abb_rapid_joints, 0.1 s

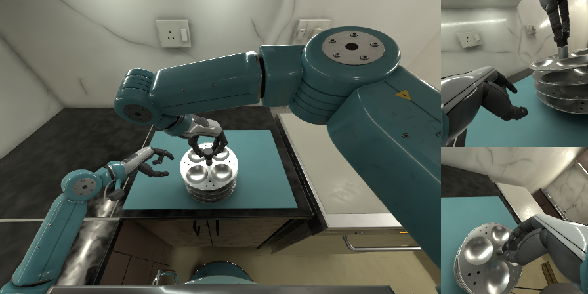R joints 112 -12 -99 81 93 -115 158, 420 36 190, 0 0 -100, 37 -93 0, 24, tips 15 27 124, 24 66 125, 6 67 125. L joints 0 29 3 125 63 -53 0, 446 186 83, 22 -58 -79, -87 24 -42, 25, tips 16 -19 125, 16 -74 126, 6 -43 74. Torso joints 307. Base. Head 0 48. Camera 148 0 510, 67 0 -74, 0 -100 0
T_ROB_R: MoveAbsJ [111.9,-12.4,-99.3,81.1,93.0,-115.0,157.5], vmax, fine, tool0;
T_ROB_R: g_MoveTo 24.4;
T_ROB_R: Set_thumb [15.3,26.9,124.2];
T_ROB_R: Set_index [23.6,65.9,125.2];
T_ROB_R: Set_middle [5.6,66.6,124.9];
T_ROB_L: MoveAbsJ [0.0,29.2,3.4,125.2,62.6,-52.9,-0.2], vmax, fine, tool0;
T_ROB_L: g_MoveTo 25.1;
T_ROB_L: Set_thumb [15.5,-18.7,124.6];
T_ROB_L: Set_index [15.6,-74.3,125.9];
T_ROB_L: Set_middle [6.2,-43.2,74.1];
Set_torso [306.6];
Set_base [0.0,0.0,0.0];
Set_head [0.0,48.0];

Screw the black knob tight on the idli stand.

T_ROB_R: MoveAbsJ [111.8,-14.0,-100.1,76.5,96.6,-116.1,162.0], vmax, fine, tool0;
T_ROB_R: g_MoveTo 9.2;
T_ROB_R: Set_thumb [17.5,44.7,119.2];
T_ROB_R: Set_index [22.4,58.3,123.2];
T_ROB_R: Set_middle [5.6,59.2,122.2];
T_ROB_L: MoveAbsJ [-0.1,29.1,3.3,125.1,62.7,-52.8,-0.4], vmax, fine, tool0;
T_ROB_L: g_MoveTo 24.9;
T_ROB_L: Set_thumb [15.6,-18.8,124.6];
T_ROB_L: Set_index [15.5,-74.2,125.9];
T_ROB_L: Set_middle [5.7,-43.9,74.0];
Set_base [-0.1,0.0,0.0];
